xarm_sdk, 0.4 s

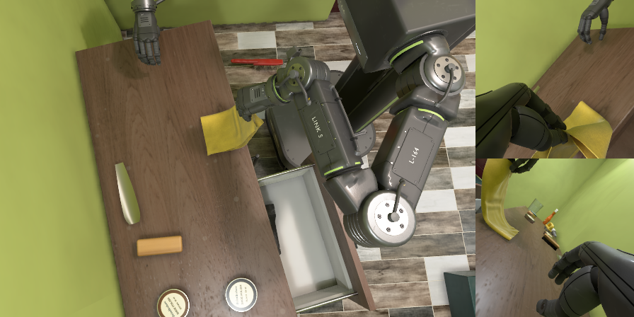R 607 -126 867, 8 48 -88, 15 86 48, 30, tips 13 18 105, 17 61 105, 4 60 105, -11 61 102, -23 63 92. L 416 111 954, 4 -1 -100, -98 20 -5, 0, tips 12 -31 105, 17 -42 105, 3 -40 106, -11 -38 102, -23 -40 92. Camera 528 391 1719, -7 -21 -98, -96 27 1
right.set_servo_cartesian([607.0, -125.9, 867.0, 151.1, 0.2, 170.3])
right.set_gripper_position(315)
right.move_thumb(12.9, 18.1, 104.8)
right.move_index(17.3, 60.6, 105.2)
right.move_middle(3.6, 60.4, 105.2)
right.move_ring(-10.9, 61.4, 102.2)
right.move_little(-23.3, 62.8, 92.1)
left.set_servo_cartesian([415.7, 110.8, 953.7, -177.4, -0.3, -101.6])
left.set_gripper_position(0)
left.move_thumb(12.0, -31.4, 105.3)
left.move_index(16.8, -42.0, 105.4)
left.move_middle(3.2, -40.1, 106.2)
left.move_ring(-10.6, -38.1, 101.9)
left.move_little(-23.5, -40.2, 91.9)

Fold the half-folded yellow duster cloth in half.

right.set_servo_cartesian([606.8, -126.0, 867.0, 151.1, 0.2, 170.3])
right.set_gripper_position(317)
right.move_thumb(13.0, 17.8, 104.8)
right.move_index(17.2, 60.6, 105.2)
right.move_middle(3.7, 60.4, 105.3)
right.move_ring(-10.8, 61.4, 102.1)
right.move_little(-22.6, 62.8, 91.9)
left.set_servo_cartesian([405.4, 111.2, 954.3, -181.9, -0.1, -101.5])
left.move_thumb(14.4, -50.0, 98.5)
left.move_index(16.4, -32.6, 101.7)
left.move_middle(4.1, -34.8, 103.5)
left.move_little(-23.2, -40.9, 91.9)
